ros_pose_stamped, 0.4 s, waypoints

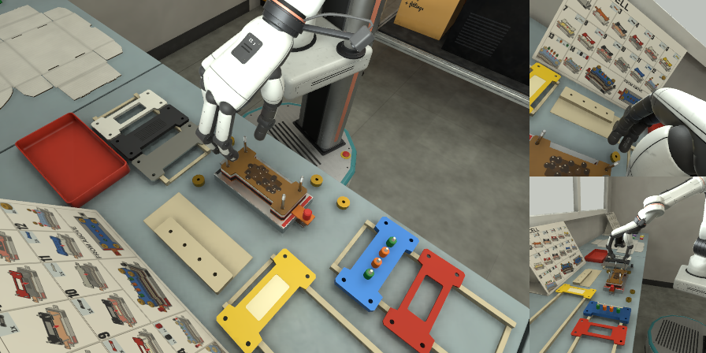R 456 417 136, 4 -2 -100, 100 9 4, 46, tips 21 33 176, 34 100 178, 9 100 178, -14 57 93, -31 56 84. Base. Camera 632 753 561, -32 -48 -82, -85 53 2
pose: {position: {x: 0.4560, y: 0.4170, z: 0.1359}, orientation: {x: 0.674, y: 0.738, z: 0.007, w: 0.019}}
gripper: {position: 0.0458}
thumb: {thumb_x: 0.0213, thumb_y: 0.0329, thumb_z: 0.1764}
index: {index_x: 0.0337, index_y: 0.0998, index_z: 0.1779}
middle: {middle_x: 0.0089, middle_y: 0.1002, middle_z: 0.1783}
ring: {ring_x: -0.0140, ring_y: 0.0567, ring_z: 0.0934}
little: {little_x: -0.0306, little_y: 0.0555, little_z: 0.0843}
base: {forward: 0.0000, left: 0.0000, turn_left: 0.000}

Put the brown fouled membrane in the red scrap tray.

pose: {position: {x: 0.4352, y: 0.4623, z: 0.1098}, orientation: {x: 0.599, y: 0.801, z: 0.015, w: 0.012}}
gripper: {position: 0.0454}
thumb: {thumb_x: 0.0215, thumb_y: 0.0333, thumb_z: 0.1765}
index: {index_x: 0.0337, index_y: 0.1004, index_z: 0.1780}
middle: {middle_x: 0.0089, middle_y: 0.1006, middle_z: 0.1785}
ring: {ring_x: -0.0141, ring_y: 0.0567, ring_z: 0.0934}
little: {little_x: -0.0301, little_y: 0.0549, little_z: 0.0844}
base: {forward: 0.0001, left: 0.0001, turn_left: 0.000}
